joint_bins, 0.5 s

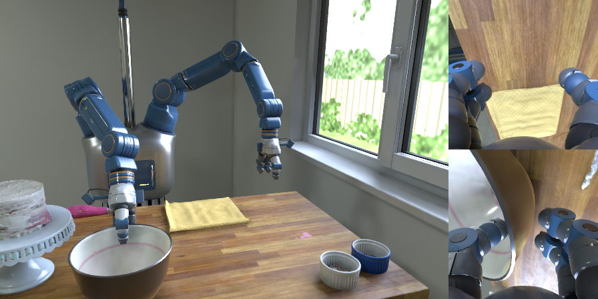R joints -9 85 8 39 -53 37 -140, 742 -12 104, 52 0 -86, -86 0 -52, 28, tips 0 -27 116, 15 24 118, -15 24 118. L joints 54 41 25 90 135 -43 -6, 451 480 136, 9 1 -100, 100 0 9, 74, tips 0 49 116, 15 -47 117, -15 -47 117. Torso joints 351. Camera 1453 34 469, -94 26 -23, 26 96 1

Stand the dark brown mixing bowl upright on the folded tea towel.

128 128 128 128 128 128 128 24 128 134 128 128 123 128 128 123 128 128 128 128 128 128 128 128 163 128 128 128 128 128 128 128 128 128 128
